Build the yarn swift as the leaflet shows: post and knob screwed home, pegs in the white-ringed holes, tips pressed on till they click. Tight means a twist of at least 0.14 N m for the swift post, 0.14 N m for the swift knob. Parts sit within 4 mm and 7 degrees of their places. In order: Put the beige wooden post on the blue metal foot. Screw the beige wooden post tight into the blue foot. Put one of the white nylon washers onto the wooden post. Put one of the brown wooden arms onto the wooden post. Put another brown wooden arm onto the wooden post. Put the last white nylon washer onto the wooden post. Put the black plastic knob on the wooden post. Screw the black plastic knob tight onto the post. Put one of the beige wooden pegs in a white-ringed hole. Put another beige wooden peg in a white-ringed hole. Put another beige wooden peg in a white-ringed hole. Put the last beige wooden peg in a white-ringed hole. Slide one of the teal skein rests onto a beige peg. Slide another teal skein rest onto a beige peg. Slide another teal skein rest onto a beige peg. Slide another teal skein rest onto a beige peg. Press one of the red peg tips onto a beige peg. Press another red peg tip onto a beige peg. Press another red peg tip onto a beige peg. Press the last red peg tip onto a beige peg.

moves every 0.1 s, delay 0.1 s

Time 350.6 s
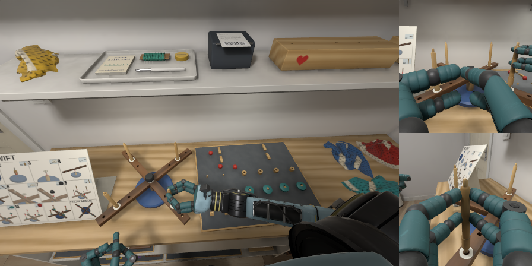C546 R472639309401497514515497599005t519489629i519511630m481511630r481489630e593605274 L437634278500481598600503501000t501500633i519487605m481487606r481513605e440601158 E476546

R500507499
R500507500
R500507500
R500507500
R500506500
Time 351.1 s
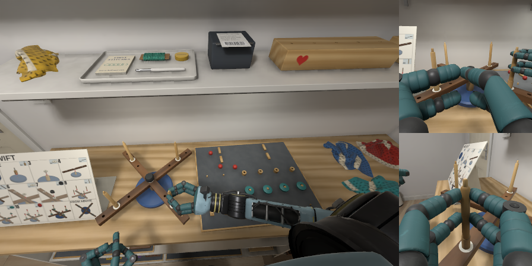C546 R472641309401497514515497599005t519489629i519511630m481511630r481489630e592606274 L437634278500481598600503501000t501500633i519487605m481487606r481513605e440601158 E476546

R500505500
hold
hold
hold
hold
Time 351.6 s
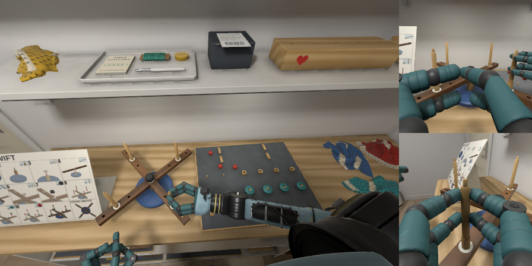C546 R472643309401497514515497599005t519489629i519511630m481511630r481489630e591607274 L437634278500481598600503501000t501500633i519487605m481487606r481513605e440601158 E476546

hold
hold
hold
hold
hold
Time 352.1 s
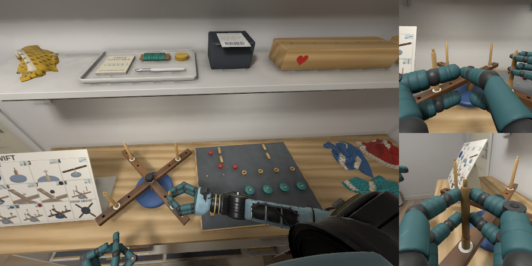C546 R472643309401497514515497599005t519489629i519511630m481511630r481489630e591607274 L437634278500481598600503501000t501500633i519487605m481487606r481513605e440601158 E476546

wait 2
Rt500509496i500482491m500482491r500518491
Rt500502500i500497499m500497499r500503499
Rt500498500i500502500m500502500r500498500
Rt500497500i500504500m500504500r500496500
Rt500492500i500508500m500508500r500491500
Rt500485501i500514500m500514500r500485500
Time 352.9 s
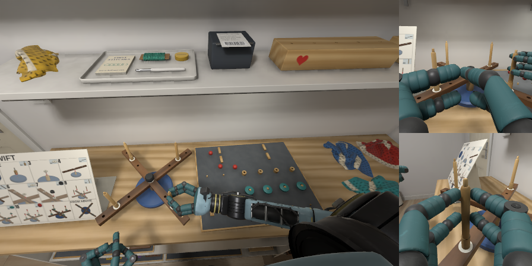C546 R472643309401497514515497599010t519487630i519513631m481513631r481487631e591607274 L437634278500481598600503501000t501500633i519487605m481487606r481513605e440601158 E476546

Rt500489501i500511500m500511500r500489500
Ri500507500m500507500
Rr500498500
hold
hold
hold
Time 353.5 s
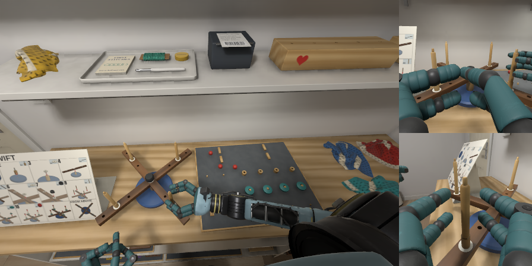C546 R472643309401497514515497599035t519474631i519526631m481525631r481474631e591607274 L437634278500481598600503501000t501500633i519487605m481487606r481513605e440601158 E476546

hold
hold
hold
R501499499
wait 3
R504500499t500496500i500504500m500504500r500496500
R509499498t500491500i500510500m500510500r500491500
R520498496t500491500
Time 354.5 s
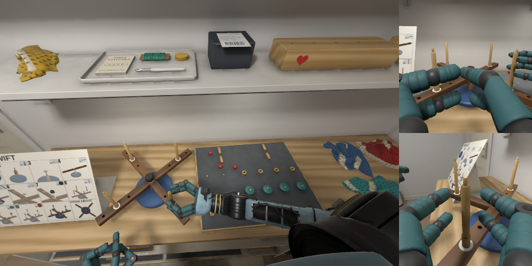C546 R473643309401497514515497599038t519473631i519527631m481527631r481473631e592606273 L437634278500481598600503501000t501500633i519487605m481487606r481513605e440601158 E476546

R529497496500501500500e519485488
R537498496499504498500
R541499498498508495500
R541500501497511493500
R540502506497514491500
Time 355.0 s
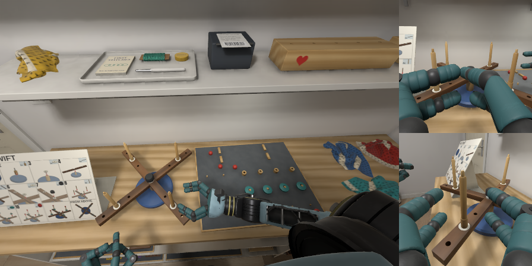C547 R490643307402500519519498598054t519465631i519535631m481535631r481466631e604601268 L441635277500481598600503500000t501500633i519487605m481487606r481513605e444602157 E476546

R539504511497515490500
R538506515496516490500
R537507518496517490500
R537507520496517490500
R536508521496517489500
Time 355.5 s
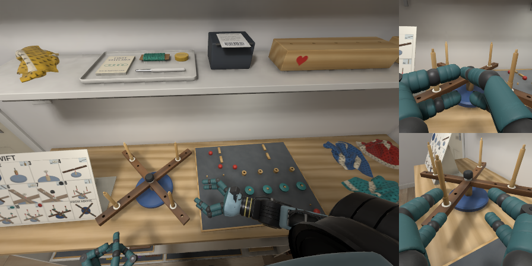C547 R504645312407513536536499593054t519465631i519535631m481535631r481466631e611593258 L441635278500481598600503500000t501500633i519487605m481487606r481513605e444602158 E476546

R536509520496517489500
R536509518495517490500
R537509516494517490500
R539508516493517491500
R542509515492518492500
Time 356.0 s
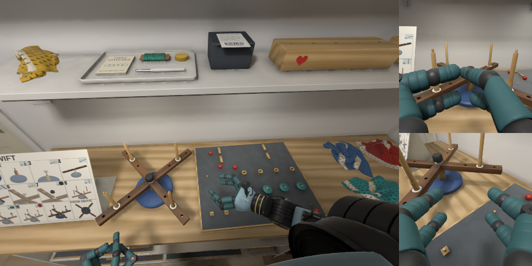C547 R519649319419527553554498584054t519465631i519535631m481535631r481466631e613589249 L441635278500481598600503500000t501500633i519487605m481487606r481513605e444602158 E476546

R544509516492518492500
R546509516492518492500
R546510516491517492500
R546511516491517492500
R544512515491517493500
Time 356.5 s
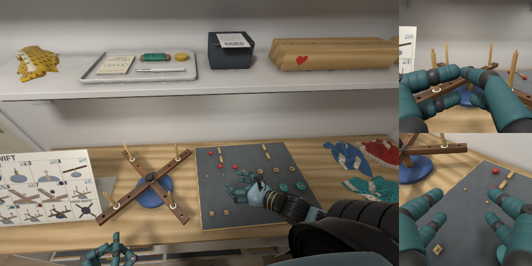C547 R538653326438543566573500569054t519465631i519535631m481535631r481466631e613585240 L441635278500481598600503500000t501500633i519487605m481487606r481513605e444602158 E476546

R542513515491518493500
R537514513491518492500e493507488
R532516512491518492500
R525518510491517492500
R519520508492517493500
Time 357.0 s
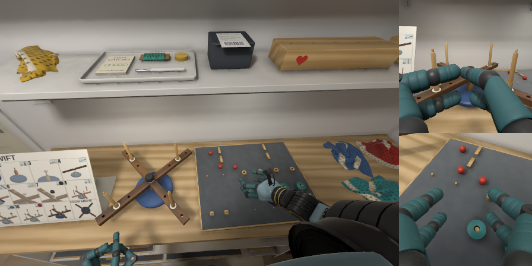C546 R549658332458556571586499551054t519465631i519535631m481535631r481466631e607585238 L437634278500481598600503501000t501500633i519487605m481487606r481513605e440601158 E476546

R511525505492514494500
R505528503493512495500
R501526501495508497500
R499521500497506498500
R499514500498503499500
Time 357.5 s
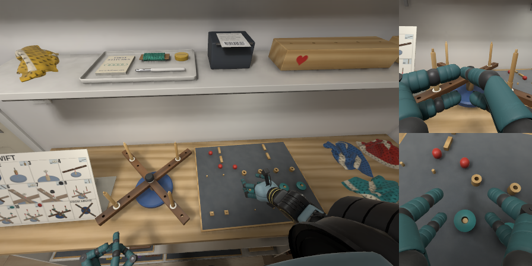C546 R553666333473564572593497537054t519465631i519535631m481535631r481466631e600595235 L437634278500481598600503501000t501500633i519487605m481487606r481513605e440601158 E476546

R499507500
hold
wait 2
R500501500
R500502500
R499505500
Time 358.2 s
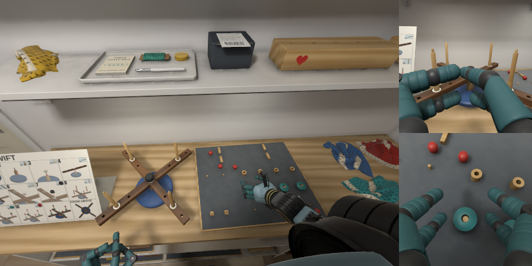C546 R553670333475566571594497535054t519465631i519535631m481535631r481466631e598597234 L437634278500481598600503501000t501500633i519487605m481487606r481513605e440601158 E476546

R499507501
R498510501
R499511501
R499512501
R499511501500501500500
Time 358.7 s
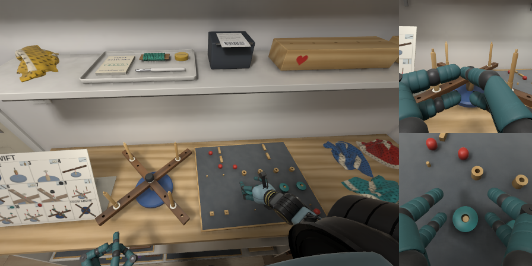C546 R553672333475566571594497535054t519465631i519535631m481535631r481466631e596599235 L437634278500481598600503501000t501500633i519487605m481487606r481513605e440601158 E476546

R499509500
R499506500
hold
hold
hold
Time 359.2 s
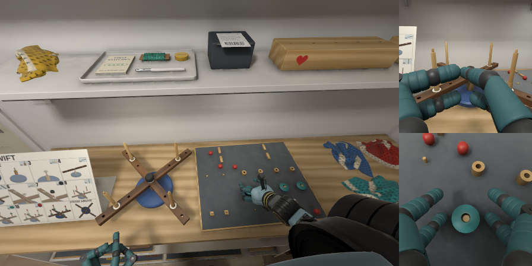C546 R553676333476566572594497534054t519465631i519535631m481535631r481466631e595601235 L437634278500481598600503501000t501500633i519487605m481487606r481513605e440601158 E476546

hold
R500501499
R500502499
hold
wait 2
R499500500t500506500i500494500m500494500r500506500
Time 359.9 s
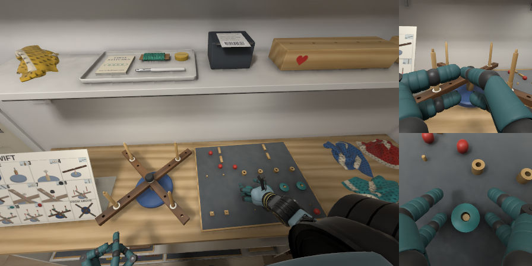C546 R553677333476566572594497534054t519465631i519535631m481535631r481466631e594601235 L437634278500481598600503501000t501500633i519487605m481487606r481513605e440601158 E476546

Rt500501500i500498500m500498500r500502500
Rt500505499i500492499m500492499r500508499
Rt500505500i500495500m500495500r500505500
Rt500505500
Rt500504501i500496501m500496501r500504501
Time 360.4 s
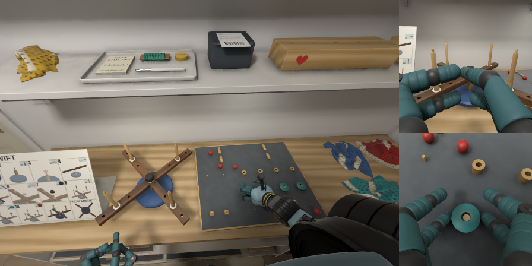C546 R553677333476566572594497534043t519470630i519529630m481529630r481471630e594601235 L437634278500481598600503501000t501500633i519487605m481487606r481513605e440601158 E476546

Rt500504501i500496501m500496501r500504501
Rt500501500i500499500m500499500r500501500
Rt500503499i500494499m500494499r500506499
Rt500507497i500489496m500487496r500513496
Rt500509497i500485496m500483495r500516495
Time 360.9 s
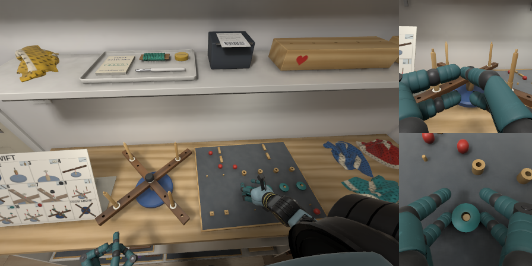C546 R553677333476566572594497534032t519475631i519524631m481527631r481474631e594601235 L437634278500481598600503501000t501500633i519487605m481487606r481513605e440601158 E476546

Ri500489496
Ri500495499m500486496
Rt500494503i500510504m500498501r500501501
Rm500497500r500502500
Ri500510503m500496500
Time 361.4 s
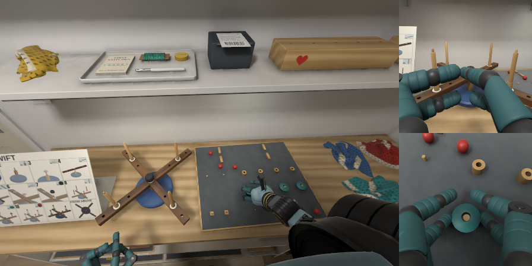C546 R553677333476566572594497534019t519480630i519516629m481526631r481475631e594601235 L437634278500481598600503501000t501500633i519487605m481487606r481513605e440601158 E476546

hold
Rm500495500r500504500
Rm500494500
Rm500494499r500505499
Rm500493499
R499498501r500506499
R499494501m500492498r500506499
R499486501500499500500
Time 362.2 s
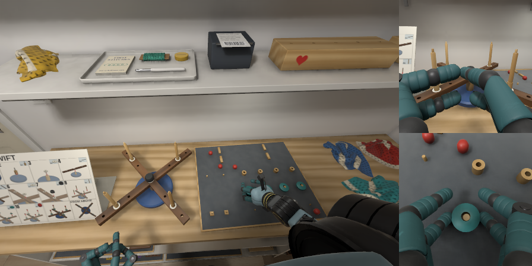C546 R553677333476566572594497534030t519477631i519523631m481526632r481474632e594601235 L437634278500481598600503501000t501500633i519487605m481487606r481513605e440601159 E476546

R499477501500498500500r500507498
R494470502500496500500m500491498
R487465503500494500500e520482511
R478465504500492500500r500508498
R468466505500490500500m500490497r500509498
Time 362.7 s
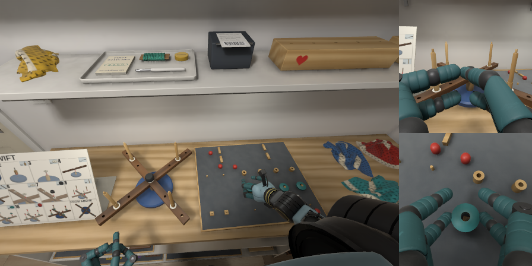C546 R552668334474566571593497537030t519477631i519523631m481525632r481474632e598597235 L437634278500481598600503501000t501500633i519487605m481487606r481513605e440601159 E476546

R458467507500490500500
R450468509500489500500
R444470510500490500500m500490497r500510498
R441471510500489500500r500510497
R439473509500489501500r500511497e488521540
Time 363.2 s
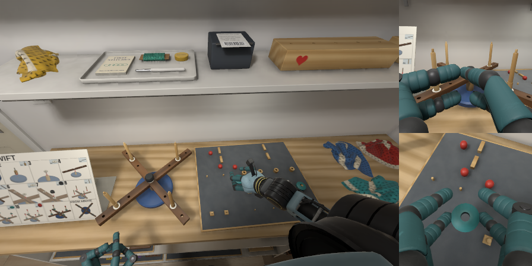C547 R541656335466566567588497548031t519477631i519523631m481525631r481474632e606598243 L441634278500481598600503500000t501500633i519487605m481487606r481513605e444602158 E476546

R440474508500489501500m500489497
R443474507500490501500r500512497
R445474506500490500500
R447474505500491500500m500488497
R448474503500491500500r500513497e473517537
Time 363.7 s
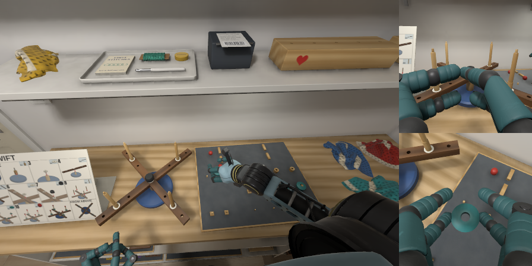C546 R513646340457566562580497559031t519477631i519524631m481525631r481474631e595606259 L437634278500481598600503501000t501500633i519487605m481487606r481513605e440601158 E476546

R448473501500491501500
R448473500500491501500
R447474500500491501500m500487497r500514497
R446476500500491500500r500514496
R446477500500491500500
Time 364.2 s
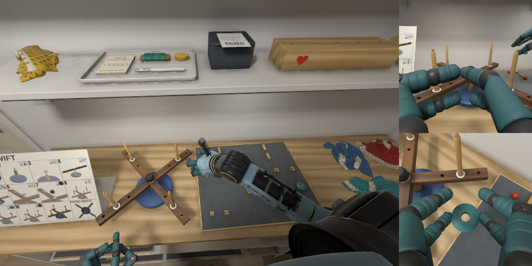C546 R493636341450566557573497568031t519477631i519524631m481525631r481475631e582613272 L437634278500481598600503501000t501500633i519487605m481487606r481513605e440601158 E476546

R446479499500491500500m500486496r500515496
R447481499500492501500
R447484500500492501500e456502526
R448487501500492501500m500485496r500515496
R448490502500492501500
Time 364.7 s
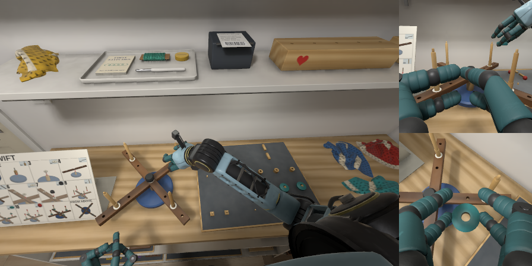C546 R475629341445566551566497575031t519477631i519524631m481525631r481475631e565617282 L437634278500481598600503501000t501500633i519487605m481487606r481513605e440601158 E476546

R448494504500493500500m500484496r500516496
R448496507500494500500
R449497511500494500500m500484495
R449497516500495501500r500516495
R450498519500495501500m500483495
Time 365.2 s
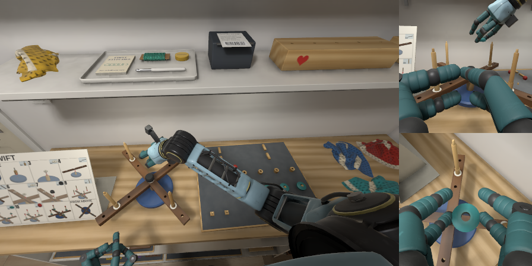C546 R454626343441566546559497581031t519477631i519523631m481525631r481475631e547615290 L437634278500481598600503501000t501500633i519487605m481487606r481513605e440601158 E476546

R450498523500496501500r500517495
R451498526500496501500m500483495
R451498529500496501500e457471519
R453499530500496501500m500482495
R458499530501496501500r500518494
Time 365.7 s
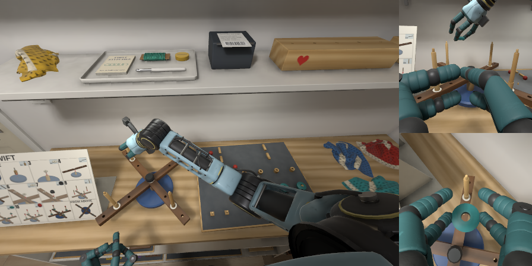C546 R432626352438566541553497585031t519477631i519523631m481525631r481475631e530607297 L437634278500481598600503501000t501500633i519487605m481487606r481513605e441601158 E476546

R466499525
R476499519501498501500m500482494
R485499512m500481494
Rr500518494
hold
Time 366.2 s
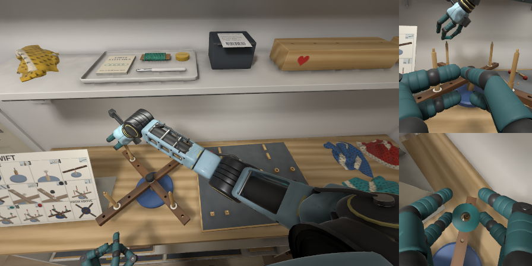C546 R426624362436566539550497587031t519477631i519523631m481525631r481475631e524595301 L443633279500481598600503500000t501500633i519487605m481487606r481513605e446599158 E476546

Rm500480494r500519494
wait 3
Rm500479493
Rr500520493
R502499500
hold
Rm500478493
hold
hold
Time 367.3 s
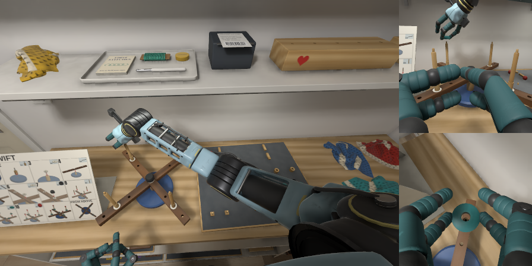C547 R422625363435566539549497587031t519477631i519523631m481525631r481475631e520595302 L441634279500481598600503501000t501500633i519487605m481487606r481513605e444601158 E476546

R502500499m500478492r500521493
R503502499
R503503498m500477492
R503505498
R502505498
R502506499r500522492
R502506499
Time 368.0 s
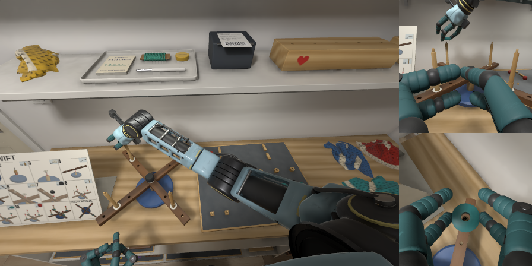C547 R422627362435566539549497587031t519477631i519523631m481525631r481475631e521596302 L441634279500481598600503501000t501500633i519487605m481487606r481513605e444601158 E476546

R501507499m500476492
R501507499
R501506499
R501506499m500476491
R501506499r500523492
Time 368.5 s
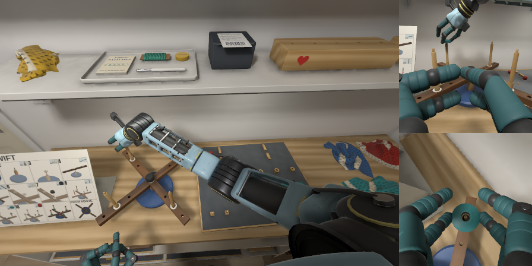C547 R422630362436566539549497587031t519477631i519523631m481525631r481475631e521597301 L441634279500481598600503501000t501500633i519487605m481487606r481513605e444601158 E476546

R501506499m500475491
R502506499
R502506499r500523491
R502506500
R501505500
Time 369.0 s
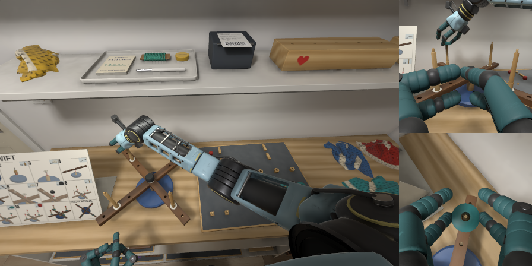C547 R422632362435566539549497587031t519477631i519523631m481525631r481475631e521597300 L441634279500481598600503501000t501500633i519487605m481487606r481513605e444601158 E476546

Rm500474491r500524491
R501501499
Rm500474490
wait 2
R501501499r500525491
R501503499m500473490
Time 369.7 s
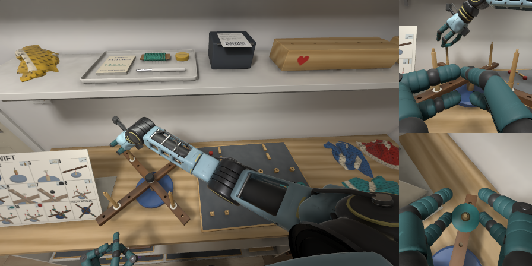C547 R422634362435566539549497587031t519477631i519523631m481525631r481475631e521598300 L441634279500481598600503501000t501500633i519487605m481487606r481513605e444601159 E476546

R501505499
R502506500
R502507500
R502507500
R501507499r500526490
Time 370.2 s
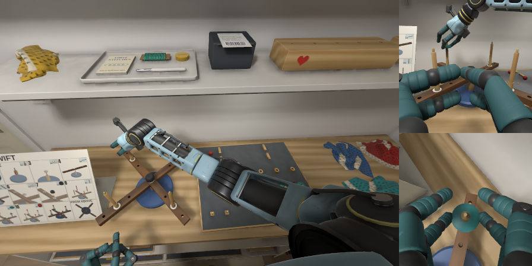C547 R422636362435566539549497587031t519477631i519523631m481525631r481475631e521598300 L441634279500481598600503501000t501500633i519487605m481487606r481513605e444601159 E476546

R501507499m500472489
R501507499
R501507499
R501507499
R501507499
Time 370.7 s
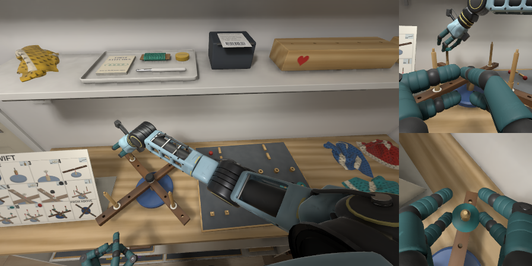C547 R422638362435566539549497587031t519477631i519523631m481525631r481475631e520598299 L441634279500481598600503501000t501500633i519487605m481487606r481513605e444601159 E476546

R501507499r500527490
R501507499m500471489
R501508499
R501507499
R501507500m500471488
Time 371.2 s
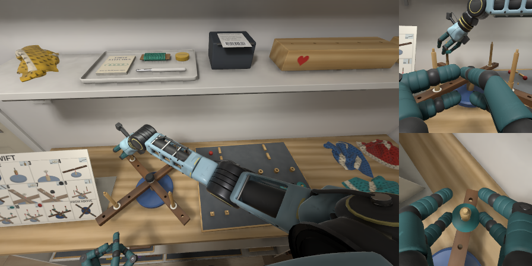C547 R422642362435566539549497587031t519477631i519523631m481524631r481475631e520598299 L441634279500481598600503501000t501500633i519487605m481487606r481513605e444601159 E476546

R502507500
R502507500r500528489
R502507499
R501507499
R501507499m500470488
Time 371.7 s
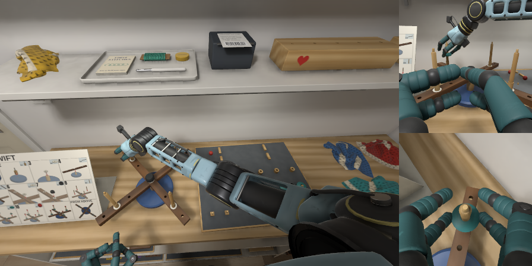C547 R422645362435566539549497587031t519477631i519523631m481524631r481475631e520598298 L441634279500481598600503501000t501500633i519487605m481487606r481513605e444601159 E476546

R501507499
R501507499r500529489
R501507499
R501507499
R501506499
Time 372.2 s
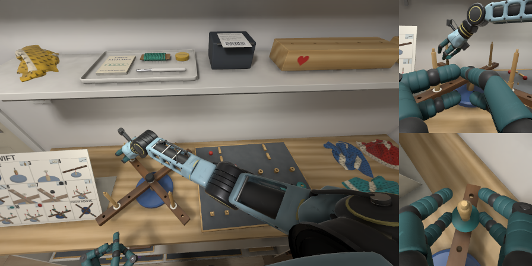C547 R422648362436566539549497587031t519477631i519523631m481524631r481475631e519598298 L441634279500481598600503501000t501500633i519487605m481487606r481513605e444601159 E476546

R502507499m500470487
R502507499r500530488
R501505499
Rm500469487
R501501500
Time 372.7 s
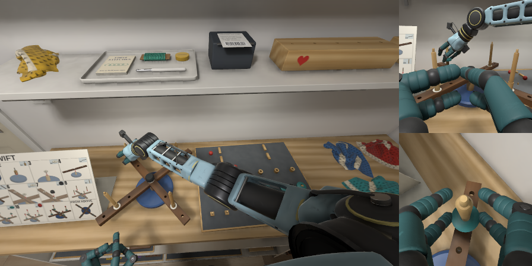C547 R422651362435566539549497587031t519477631i519523631m481524631r481475631e518598298 L441634279500481598600503501000t501500633i519487605m481487606r481513605e444601159 E476546

hold
hold
Rr500531488
Rt500498500i500502500m500471487r500529488
Rt500488500i500512500m500480491r500519492
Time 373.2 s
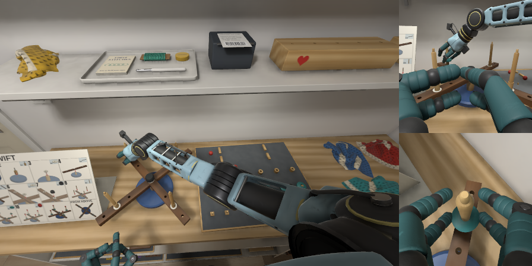C547 R422651362435566539549497587031t519477631i519523631m481524631r481475631e518598298 L441634279500481598600503501000t501500633i519487605m481487606r481513605e444601159 E476546

Rm500482492r500517493
Ri500509500m500484493r500516493
Rm500486494r500514494
Rm500488495r500513495
Rm500490496r500511496
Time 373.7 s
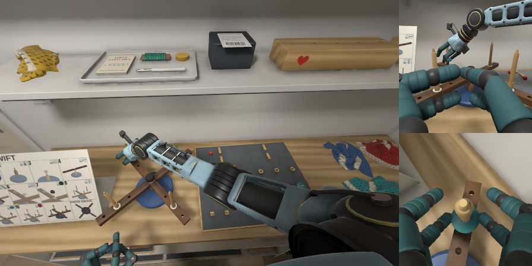C547 R422651362435566539549497587053t519465631i519534631m481525629r481475630e518598298 L441634279500481598600503501000t501500633i519487605m481487606r481513605e444601159 E476546

Rm500491497r500509497
Rm500493498r500507498
Rm500495499r500506499
Rm500497500r500504500
Rm500498500r500502500
Rm500500501r500501500
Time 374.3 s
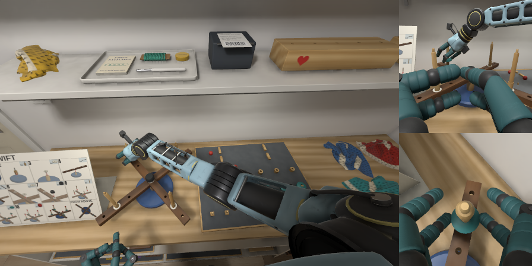C547 R422651362435566539549497587053t519465631i519534631m481525629r481474629e518598298 L441634279500481598600503501000t501500633i519487605m481487606r481513605e444601159 E476546

Rm500501501r500499500
Rm500503501r500498501
Rm500504501r500496501
Rm500506501r500494501
Rm500506501r500493501
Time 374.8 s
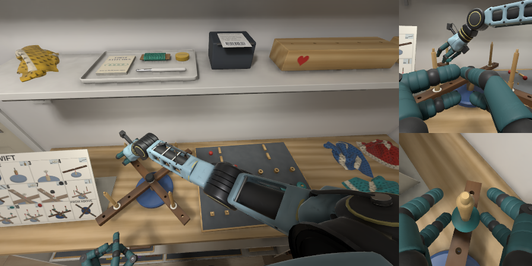C547 R422651362435566539549497587053t519465631i519534631m481529631r481472630e518598298 L441634279500481598600503501000t501500633i519487605m481487606r481513605e444601159 E476546

Rm500505500
hold
hold
hold
R504497497
R508494495
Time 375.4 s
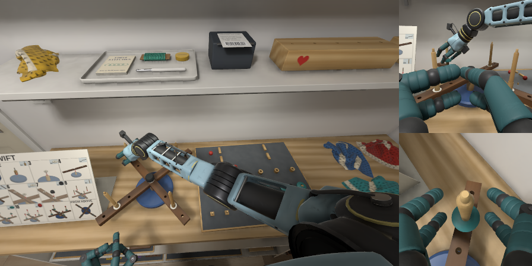C547 R422651362435566539549497587053t519465631i519534631m481535631r481465631e518598298 L441634279500481598600503501000t501500633i519487605m481487606r481513605e444601159 E476546

R516488490e524517500
R523482485
R531476481
R537472478499501500500
R541469475499503500500
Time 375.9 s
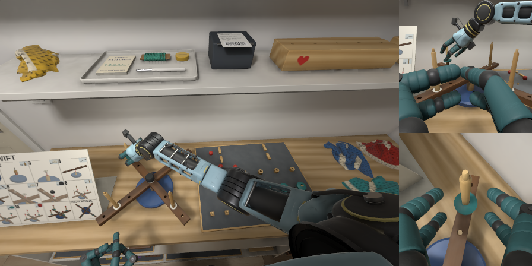C547 R428647359436566539550497587053t519465631i519534631m481535631r481465631e527604297 L441634279500481598600503501000t501500633i519487605m481487606r481513605e444601158 E476546

R543467474499504500500
R544467474500505500500
R545466475500505500500
R546468477500505500500
R548472479500505500500
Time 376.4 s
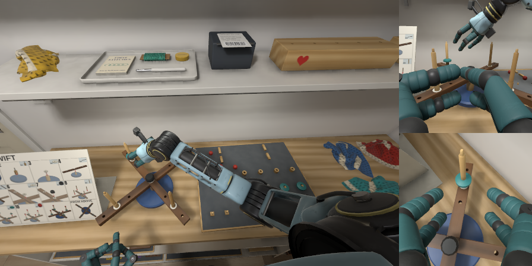C547 R447634347438566543555497584053t519465631i519535631m481535631r481465631e544613291 L442635277500481598600503500000t501500633i519487605m481487606r481513605e445602157 E476546

R549478483500506500500e537508490
R550485486500506500500
R550492490499507499500
R551499493499507499500
R552504495499508499500
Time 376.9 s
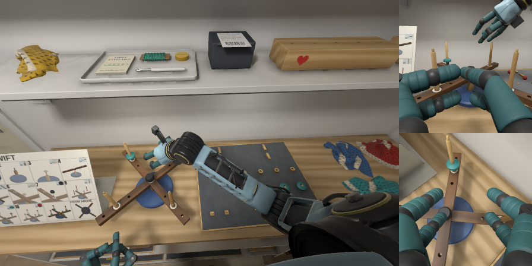C546 R459627343440565547560497580053t519465631i519535631m481535631r481465631e553617287 L437634278500481598600503501000t501500633i519487605m481487606r481513605e440601158 E476546

R553509496500508500500
R555512496500509500500e547497477
R556514497500509500500
R556516497500509499500
R556519497500509499500
